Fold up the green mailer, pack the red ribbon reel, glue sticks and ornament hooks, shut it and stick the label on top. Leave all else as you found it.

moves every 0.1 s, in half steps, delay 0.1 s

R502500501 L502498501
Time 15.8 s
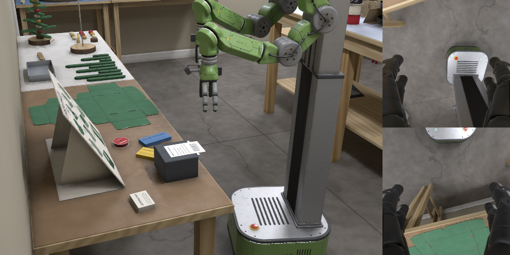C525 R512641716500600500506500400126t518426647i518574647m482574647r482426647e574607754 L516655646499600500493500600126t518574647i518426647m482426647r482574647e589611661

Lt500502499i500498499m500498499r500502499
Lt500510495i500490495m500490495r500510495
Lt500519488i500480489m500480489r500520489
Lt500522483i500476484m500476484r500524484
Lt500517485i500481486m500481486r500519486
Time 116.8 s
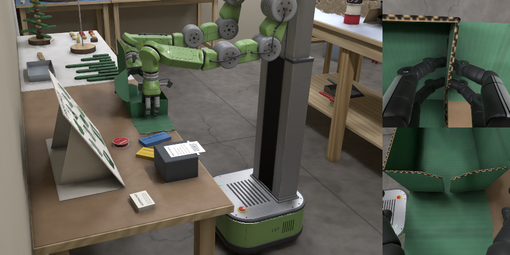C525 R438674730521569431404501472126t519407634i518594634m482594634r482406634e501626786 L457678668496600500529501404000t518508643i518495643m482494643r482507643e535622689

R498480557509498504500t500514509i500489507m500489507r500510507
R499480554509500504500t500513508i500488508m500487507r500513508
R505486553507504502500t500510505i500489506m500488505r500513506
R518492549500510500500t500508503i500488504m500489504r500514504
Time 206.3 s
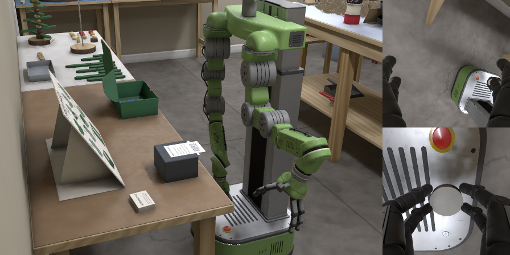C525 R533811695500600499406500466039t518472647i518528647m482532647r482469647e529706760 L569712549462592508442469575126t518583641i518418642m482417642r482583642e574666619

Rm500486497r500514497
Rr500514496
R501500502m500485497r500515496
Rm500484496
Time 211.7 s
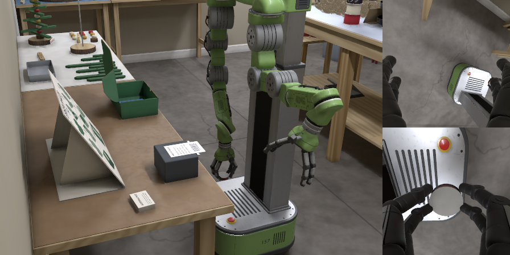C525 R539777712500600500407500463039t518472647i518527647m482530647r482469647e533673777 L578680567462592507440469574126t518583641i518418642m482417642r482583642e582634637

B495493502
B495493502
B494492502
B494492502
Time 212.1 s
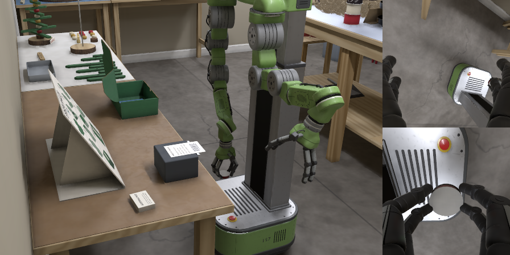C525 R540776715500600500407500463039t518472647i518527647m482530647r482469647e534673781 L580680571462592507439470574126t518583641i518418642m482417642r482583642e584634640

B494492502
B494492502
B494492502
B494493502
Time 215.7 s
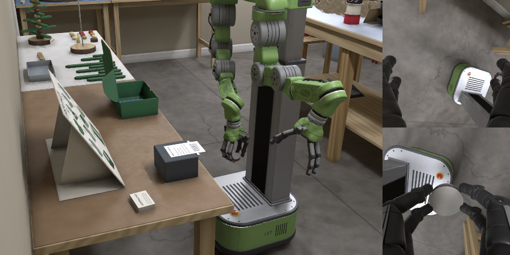C525 R547730678509599507424511436039t518472647i518527647m482530647r482470647e538657750 L586680582462592506438470573126t518583641i518418642m482417642r482583642e588634652

R462398455499486498500
R455398459498488501500
R449398463498488501500e482452459
R443398469498490501500
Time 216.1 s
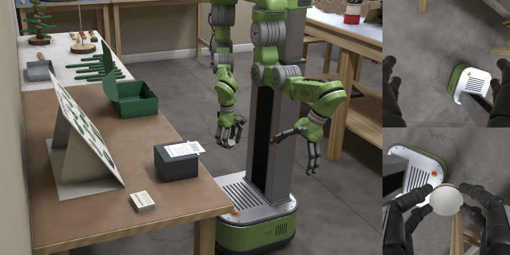C525 R538708667509599507432511428039t518472647i518527647m482530647r482470647e535646740 L586680582462592506438470573126t518583641i518418642m482417642r482583642e588634652

R437404477497492503500
R430406481497494503500
R425410487497494503500
R421414494497496505500
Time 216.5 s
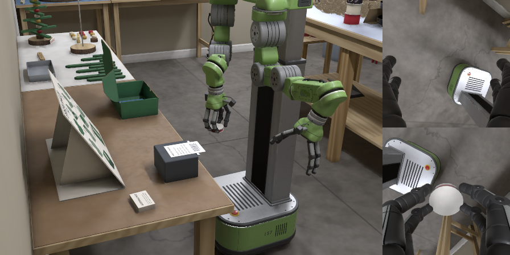C525 R524686661508600505436509423039t518472647i518527647m482530647r482470647e530635734 L586680582462592506438470573126t518583641i518418642m482417642r482583642e588634652

R415420500497500505500
R411428509497502505500
R411436518497502505500
R408442527497504505500e462472507
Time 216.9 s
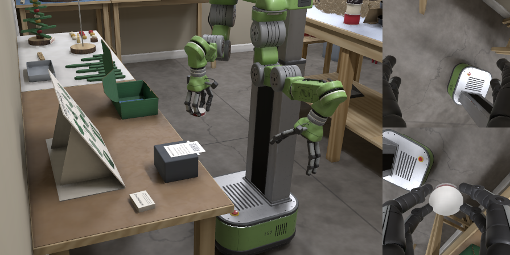C525 R505669660505600503437505423039t518472647i518527647m482530647r482470647e522623732 L586680582462592506438470573126t518583641i518418642m482417642r482583642e588634652

R405444532497508505500e461480509
R405452538497510505500e459484508
R404460543499512504500e459484510
R407468544499516504500
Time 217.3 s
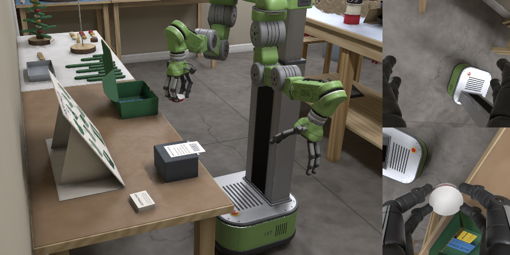C525 R484657667502600500433501426039t518472647i518527647m482530647r482470647e513618734 L586680582462592506438470573126t518583641i518418642m482417642r482583642e588634652

R410478547499518504500
R415488552501520502500
R421494557501520502500
R424498560501522502500
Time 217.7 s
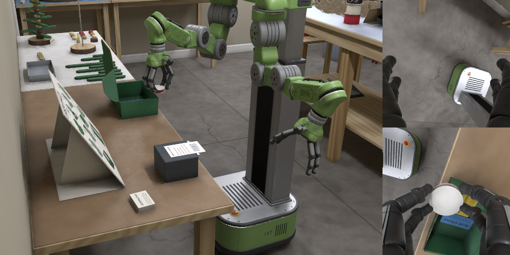C525 R464652677500600500424500435039t518472647i518527647m482530647r482470647e504615738 L586680582462592506438470573126t518583641i518418642m482417642r482583642e588634652

R427498563500522500500
R429498565500520500500e468504526
R432500566501520502500e468506526
R438500566501520502500e472502527
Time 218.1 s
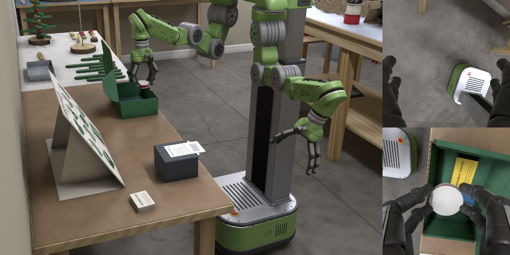C525 R447652691500600500414500448039t518472647i518527647m482530647r482470647e497615745 L586680582461592506438470573126t518583641i518418642m482417642r482583642e588634652

R442496565501520502500e472500527
R446498564500518500500e474500524
R451498560500516500500e476500524
R471500538501510502500e485502513
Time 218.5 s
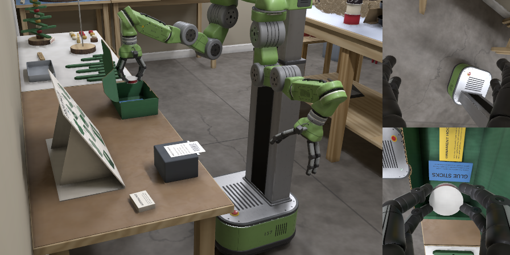C525 R434652705500600500408500462039t518472647i518527647m482529647r482470647e491615751 L586680582461592506438469573126t518583641i518418642m482417642r482583642e588634652

Re495502504
hold
hold
R501498502500500500500
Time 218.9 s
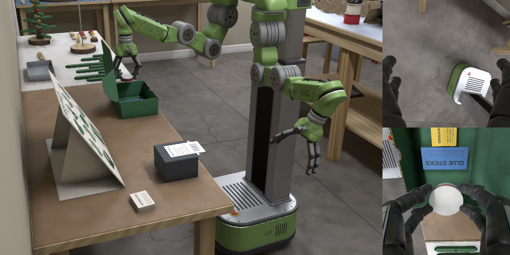C525 R430652709499600500406499466039t518472647i518527647m482529647r482470647e490615753 L586680582462592506438470573126t518583641i518418642m482417642r482583642e589634652

hold
R501498504
hold
hold
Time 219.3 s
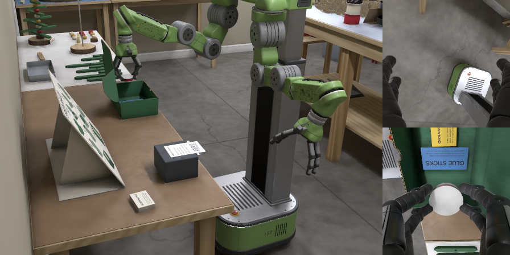C525 R430652709499600500406500466039t518472647i518527647m482529647r482470647e490615753 L586680582462592506438470573126t518583641i518418642m482417642r482583642e588634652

R503526503 L455490515491522498500t500497502i500502501m500503502r500497502
R504554505 L405484532482544497500t500496502i500505502m500506503r500494503
R502566506 L387482540478554496500t500485506i500521508m500522508r500478508
R502566506 L385480540478556496500t500496502i500503502m500505502r500495502
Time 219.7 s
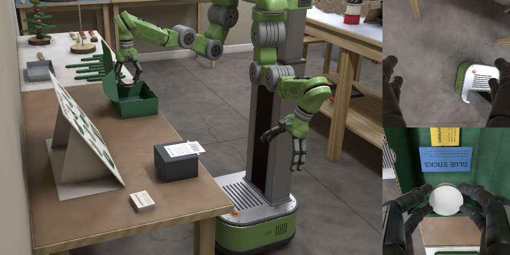C525 R431659709499600500406500466039t518472647i518527647m482529647r482470647e490620753 L573678586464593506455478586126t518579643i518421643m482421644r482579644e584636656

R503558503 L387482540479556498500t500494502i500504502m500502501r500498501
R502548501 L388484537479556498500t500496501i500504500m500502499r500498499
R502542501 L382486539479558498500t500493501
R501538504 L374486541479558498500t500492500i500507500m500507500r500493500
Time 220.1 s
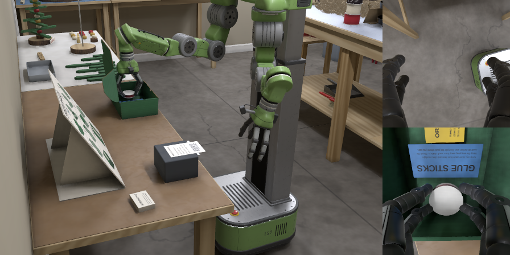C525 R431672710500600500406500466039t518472647i518527647m482529647r482470647e491629754 L548675594470595503494495600123t518570647i518431647m482431647r482569647e574640665

R501526504 L375484543477558499500t500491500i500504500m500505500r500495500
R501514504t500497500i500503500m500465485r500536485 L377480542477558499500t500492500i500506500m500507500r500493500
Rt500495500i500506500m500467486r500534486 L381480543479558498500t500493500
Rt500497500i500503500m500466486r500535486 L383478541479558498500t500494500i500506500m500506500r500494500
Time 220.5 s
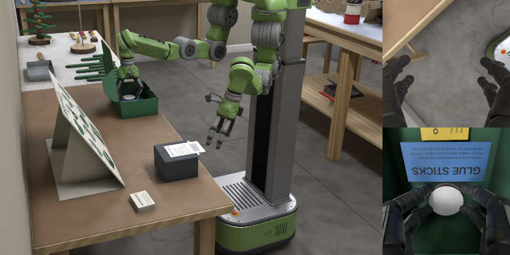C525 R431676710499600500406499466042t518471647i518529647m482530647r482470646e492633754 L521671603473596499538512592105t518559647i518438647m482439647r482561647e566644669

R501504502t500494500i500507500m500471489r500529489 L381480541477558499500t500495500i500510500m500510500r500490500
Rt500492500i500508500m500475490r500525490 L379482542477558499500t500495500i500511500m500507500r500493500
Rm500477491r500523491 L381482543477556499500t500494500i500511500m500510500r500491500
Rm500479492r500522492 L384480546479554498500t500494500i500505500r500494500
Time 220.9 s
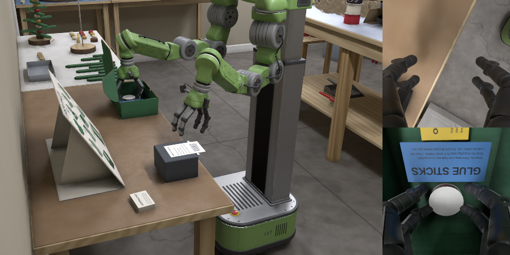C525 R431677710499600500406499466058t518463647i518536647m482530646r482470645e492634754 L494667612474596494574524563087t518552647i518449647m482447647r482552647e555645669

R501500502m500480494r500521494 L395476560481546499500t500494500i500504500m500510500r500490500
R501492502m500482495r500519495 L409474575485534500500t500494500i500507500m500506500r500494500
R501466504m500484496r500518496 L426470590492518500500t500493500i500512500m500510500r500490500
R500436506498500499500t500503500i500497500m500489499r500512499 L443468602498506501500t500493500i500512500m500507500r500493500
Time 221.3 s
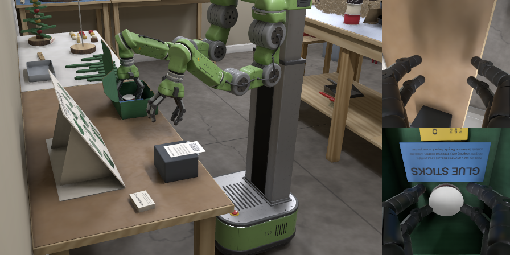C525 R431676710500600500406500466062t518461647i518539647m482530645r482469645e492633754 L472663626473596490589529535072t518544647i518456647m482457647r482543647e543644671

R501404510484500494500i500495500m500494500r500506500 L452466606501502502500t500493500i500511500m500510500r500490500
R501386518467500487500t500507499i500490499m500491499r500509499e485432536 L456468607t500490500i500505500e489488520
R495384533445500476500t500510498i500485497m500485497r500515497 L462474605500500500500t500490500i500505500r500495500
R488390543426500469500r500515497e465472579 L468480605501500498500t500494500i500505500m500505500r500495500
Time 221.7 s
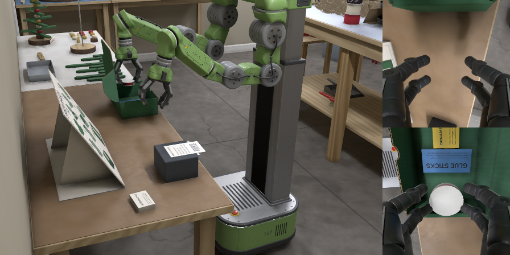C525 R431654712506598483406499466050t518466646i518532646m482531646r482469646e490621758 L461656650472596490590529533050t518533647i518467647m482467647r482533647e538640680

R479392550420500467500t500507499i500489498m500481496r500518496e453494581 L477486607t500495500i500505500m500505500r500495500
R468394549420500467500t500501500i500497500m500485497r500515497e447494574 L487490604503500497500i500504500m500505500r500495500e498494521
R460394541426500469500t500502500i500495499m500483496r500519496 L492492600503500495500t500493498i500509498m500509498r500491498
R453400532436500473500t500503499i500493498m500481495r500521494e433494549 L493494596503500495500t500488496i500517495m500516495r500484495
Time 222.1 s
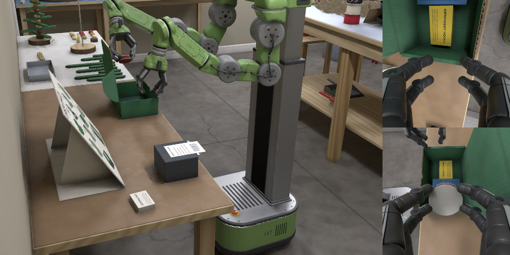C525 R425631721525569432406501466035t518473645i518524645m482529646r482468646e482616775 L457653673475596491590527534038t518527647i518473647m482472647r482528647e536637689

R439416514453502476500e418498526 L490498593503502495500t500498500i500502500m500501500r500499500
R426438495470502477500e413474509 L489504589503502495500t500504502i500495502
R425462478483502486500 L490506580503500495500t500506502
R431486470492502494500r500520495 L494510571503500497500
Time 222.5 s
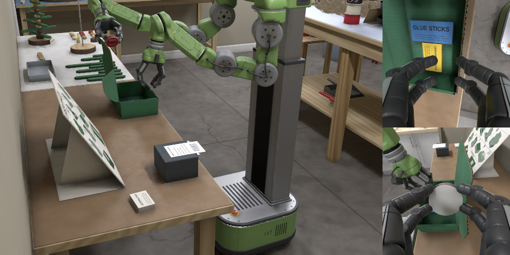C525 R411614722535540415407507465034t518474644i518523645m482529646r482469646e466611781 L454654693479597492591523533030t518524647i518477646m482477646r482524646e535633696

R455494474i500495499 L496514566505500494500
R483496486498504501500t500501500 L499520567504500493500e483500522
L502516549503500495500
Rm500482495 L502506522
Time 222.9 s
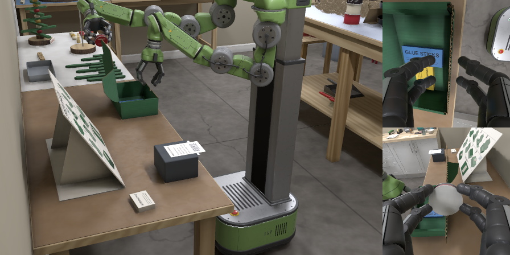C525 R402613718535538414407508465034t518474645i518523645m482529646r482469646e457603779 L453658708483598493592518534034t518525647i518475647m482475646r482525646e532632702

hold
R504498499r500519495
hold
hold
